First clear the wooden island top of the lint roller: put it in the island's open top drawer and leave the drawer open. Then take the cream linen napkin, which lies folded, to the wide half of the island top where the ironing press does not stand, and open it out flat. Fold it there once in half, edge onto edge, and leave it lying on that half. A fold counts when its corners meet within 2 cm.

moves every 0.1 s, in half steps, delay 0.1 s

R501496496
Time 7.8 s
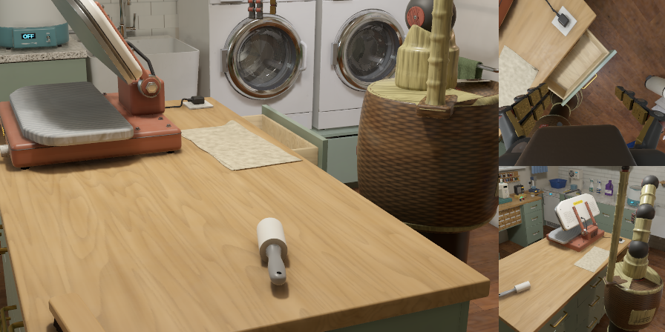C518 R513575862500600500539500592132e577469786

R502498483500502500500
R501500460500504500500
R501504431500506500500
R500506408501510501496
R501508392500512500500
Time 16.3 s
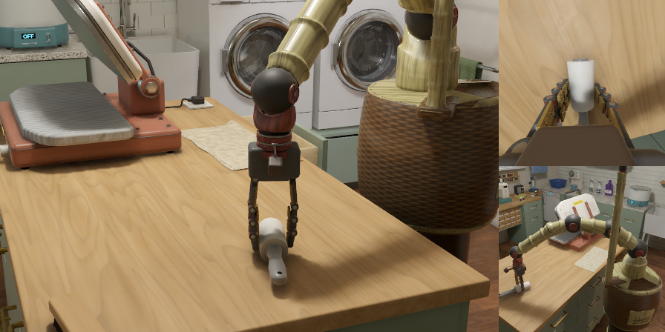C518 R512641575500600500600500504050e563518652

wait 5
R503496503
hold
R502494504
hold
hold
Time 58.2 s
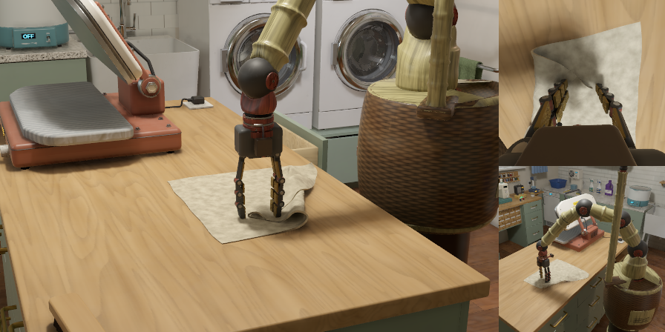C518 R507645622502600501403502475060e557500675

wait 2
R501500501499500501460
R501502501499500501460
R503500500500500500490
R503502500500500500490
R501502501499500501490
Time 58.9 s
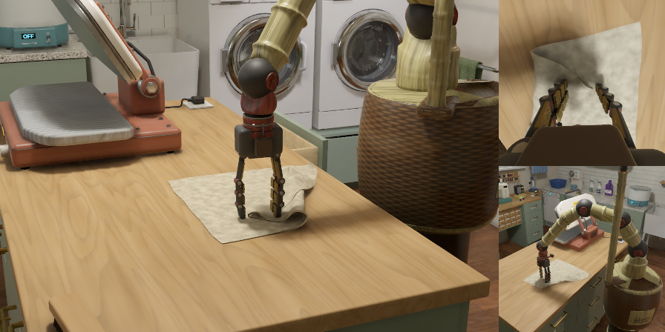C518 R507645622502600501403502475059e557500675

R503502503499500501490
R503502503500500500490
R503502503501500501490
R503502503500500503490
R503502503499500501490
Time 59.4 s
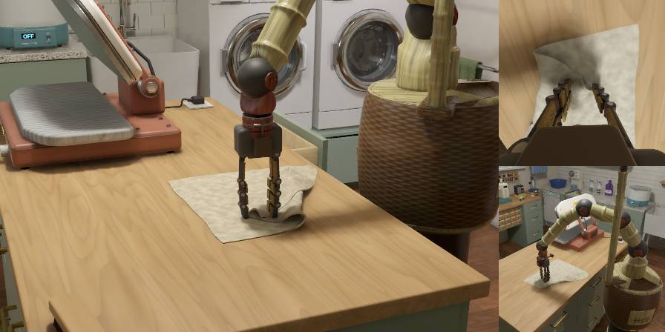C518 R506645622502600501403502475042e557500675

R503504503500500500490
R501504501500500500490
R501502501500500503490
R501502501500500503490
R503502503499498501490
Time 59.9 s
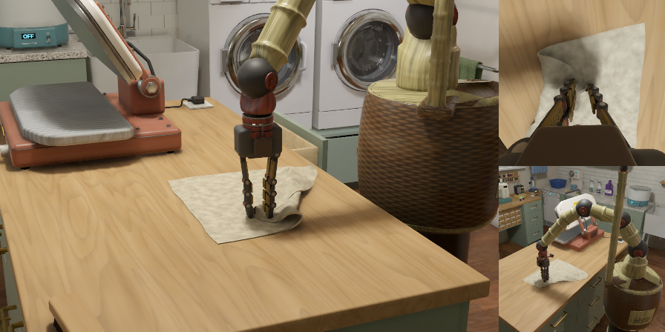C518 R506645622502600501403502475023e557500675

R503502503500500500492
R503500503500500500493
R501500501499500501495
hold
hold
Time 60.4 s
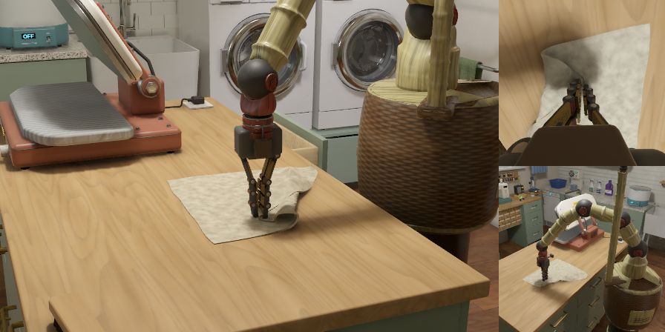C518 R506646622502600500403502474002e557500675

hold
R511484502501502501500
R521470503501504501500
R528456502499506501500
R530454503499506501500
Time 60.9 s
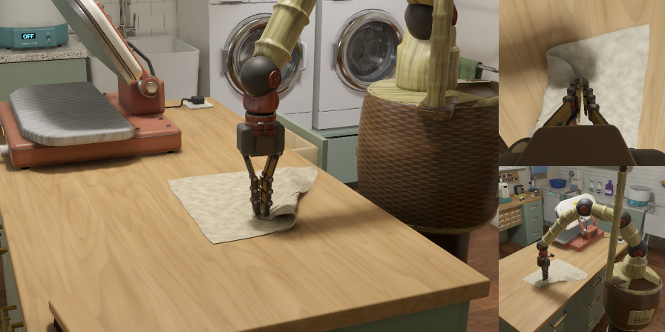C518 R508643622501600501403501476002e559497675

R526460502
R520472502500504500500
R510486501
hold
R501496501
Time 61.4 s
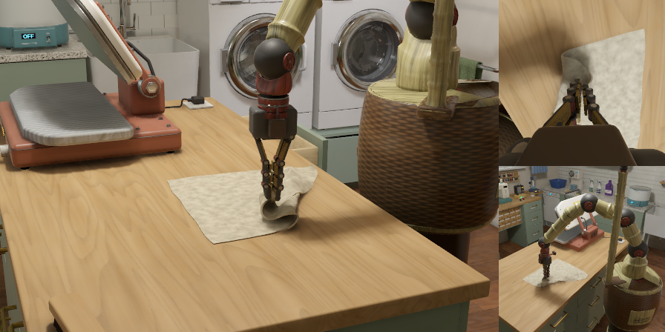C518 R513636623500600500402500480002e564491678

hold
hold
hold
hold
hold
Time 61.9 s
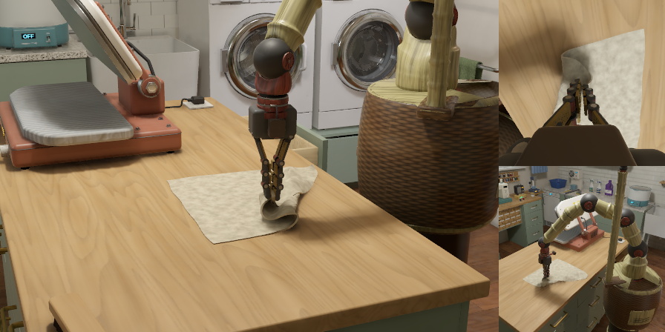C518 R513636623500600500402500480002e564491678

hold
R524484503500506500500
R545470504500514500500
R567456504500520500500
R579454505499522499500
R587458506500526497500
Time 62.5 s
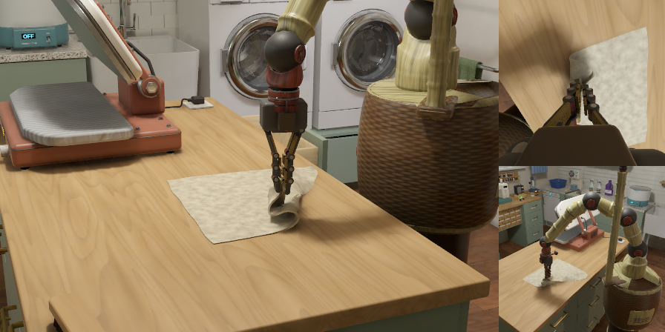C518 R520631623500600500401500488002e569486680

R588466507498528496500
R585482508498528490500
R584498506494526483500
R581514506492526479500
R577524508489524476500
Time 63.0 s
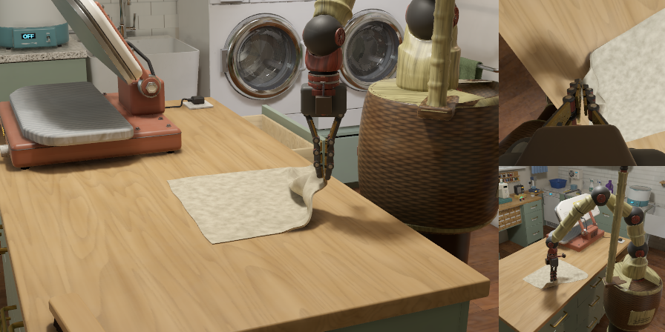C518 R542625624505600496401505512002e580477684

R572532507489524476500
R567534507489524476500
R567534507491520478500
R564536507491516481500
R555532505492512485500
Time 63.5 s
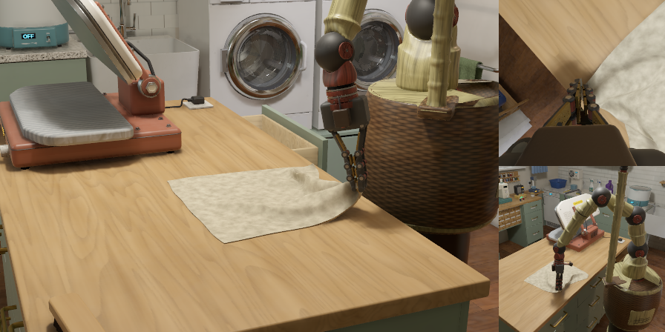C518 R560633626522596485408525531002e580479685

R540524504494510489540
R521510503497506494540
R509502502498502496540
R501498501499500499540
R501498501500500500540
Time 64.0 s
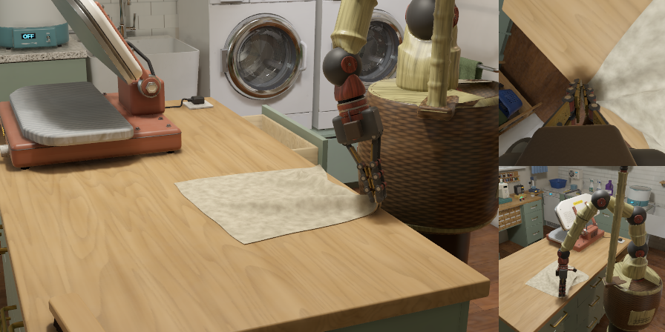C518 R569638626528594480413534536007e580483684

R503496500500500500540
R504496501500498500532
hold
hold
hold
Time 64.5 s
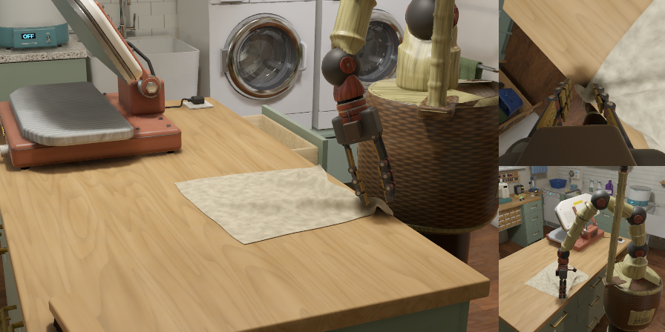C518 R569638626529594480413534535049e580483684

hold
hold
R501472501500500500503
R500446503500502500505
R486428506501508501500
R472430515506514503503
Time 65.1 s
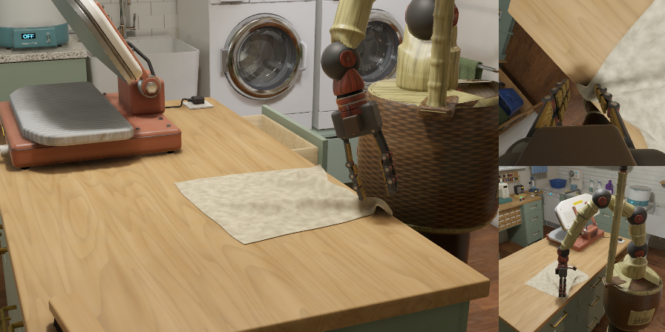C518 R568633626528594480413534536055e582480687

R451444521510524504500
R437458524512532505497
R432468527513534507500
R430470529513534507497
R432470530513534507500
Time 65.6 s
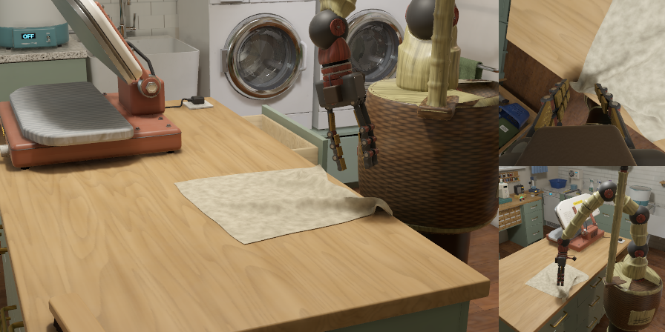C518 R555620631521596481422528556057e583471695

R430470529513536507500
R430468529513536509500
R429468530514536508497
R430468529513534507500
R429468530513534507500
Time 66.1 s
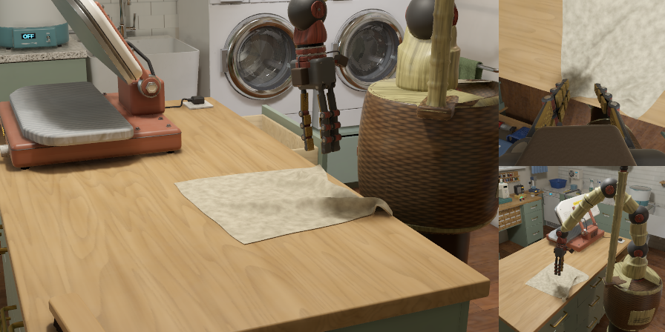C518 R537613639511599487442517580053e580467699

R432470530513534509500
R430468529513536509500
R437470527513534507500
R442474525512530505497
R457480517509520505500
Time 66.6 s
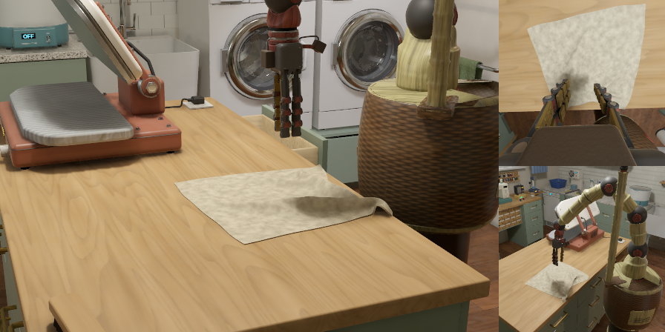C518 R519606646503600496469505595053e577467701

R475486512506514505500
R490490507
hold
R504496501500500500500
R503498500
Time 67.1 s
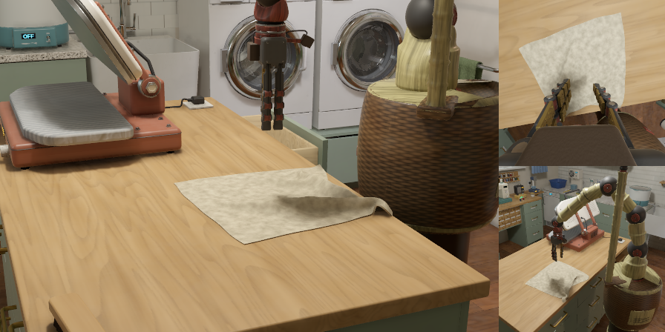C518 R512603649500600500480500598050e575467702

hold
hold
hold
hold
R496520496500496500510
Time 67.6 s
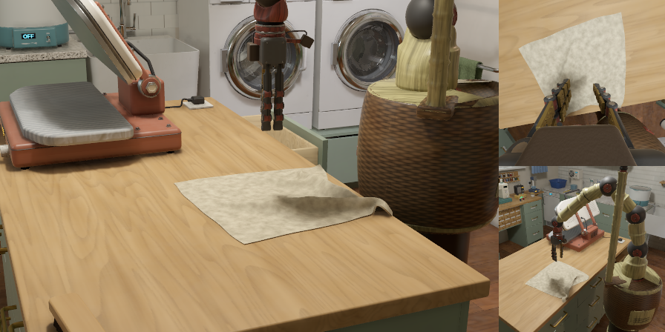C518 R512603649500600500480500598050e575467702

R484548488500492500526
R474576481500488500500
R466590477499486501540
R467598480499484501540
R469598480499484501540
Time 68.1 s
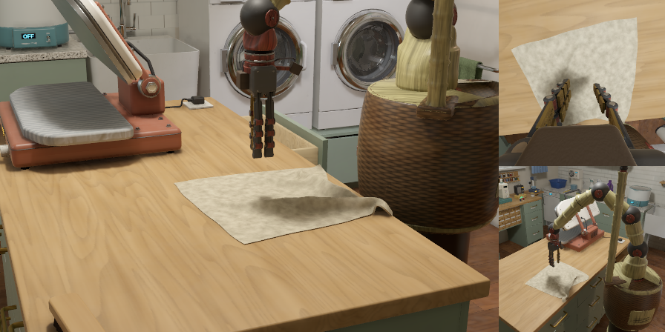C518 R506620645501600500471500596053e566476694

R477594484499486501540
R485590489499490501536
R493572496
R499548499
R501520501497500503500
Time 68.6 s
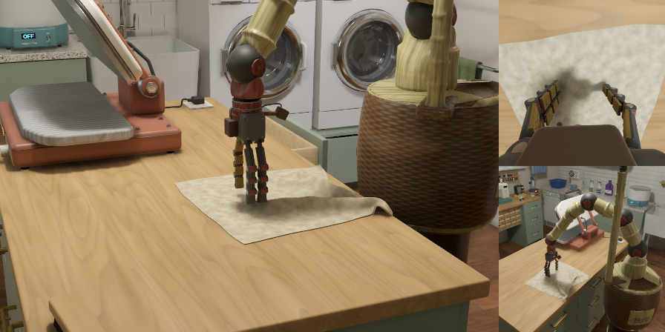C518 R500643642501600500463500593095e554492685

hold
R503498503
hold
hold
hold
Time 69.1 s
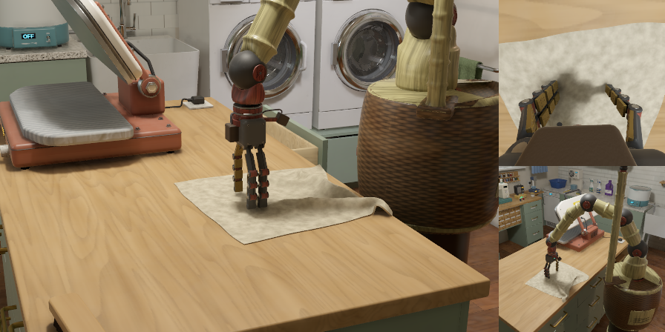C518 R500645642500600500463500593100e553494685

hold
R503496500
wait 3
R501498501
R501504501
R503508503
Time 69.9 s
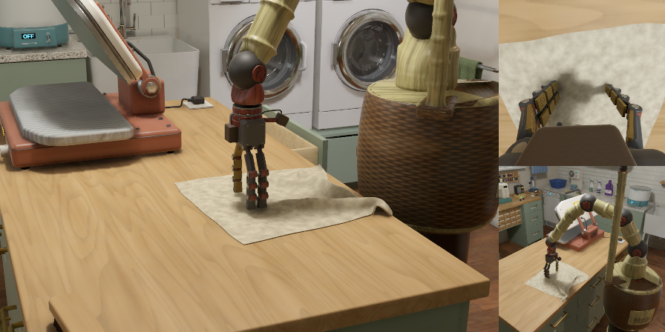C518 R500646641500600499463500593100e553494684

R503508503
R501506501
R503508500
R504496501
hold
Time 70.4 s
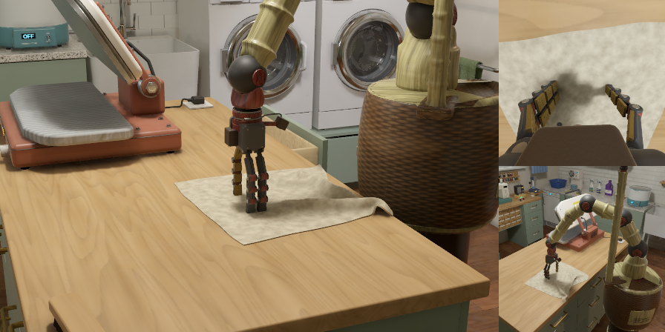C518 R500647642500600500463500593101e552496684

hold
hold
hold
hold
R510496504
R526498510
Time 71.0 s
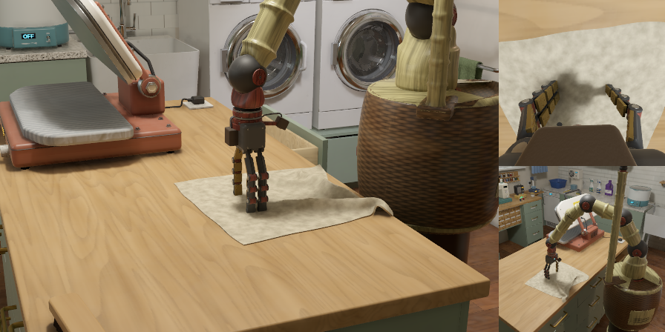C518 R500647642500600500463500593100e552496684

R539500517
R546500518
R546500518
R546500518
R543500518
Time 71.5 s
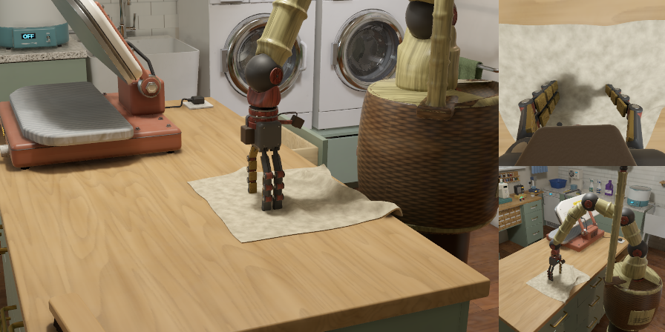C518 R510647645499600500463500593100e556492685

R539500517
R529500513
hold
hold
R504500501
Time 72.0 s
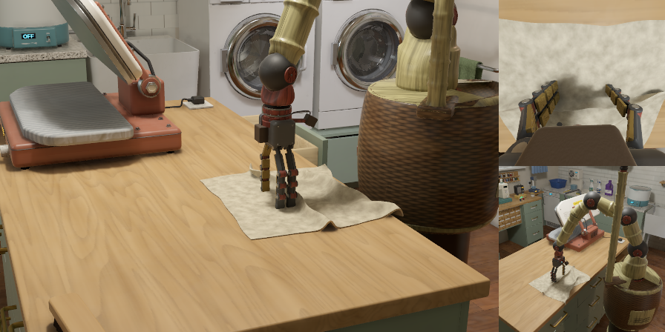C518 R516647648500600500463500593100e559489686

hold
R504488501
R504462501
R517440491496500499480
R548436474491500498500
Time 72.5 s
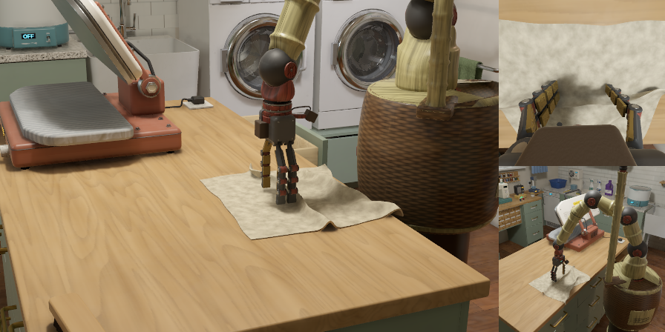C518 R516643648500600499463500593100e561487687

R580452457490500496460
R594470445488500495460
R598484441487500493460
R599488442486500492460
R594498445486500492460
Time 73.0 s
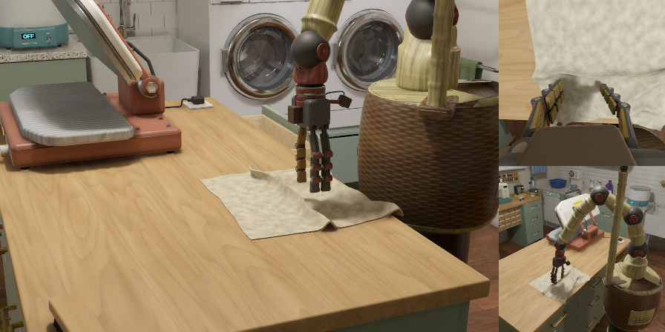C518 R537634635503599490463511592074e573479688

R583518454487500493460
R561536466491500495460
R530542482496500496463
R510536495
R501520501
